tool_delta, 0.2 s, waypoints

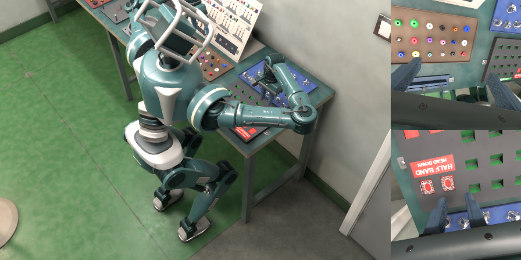R 217 1269 1154, -9 99 -5, -65 -2 76, 30. L -48 1146 1500, 20 94 -27, 50 -33 -80, 110. Base. Camera 1343, -5 78 62, 100 7 0

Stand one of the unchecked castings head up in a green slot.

R440526486498478491500 L500500500 B500500500
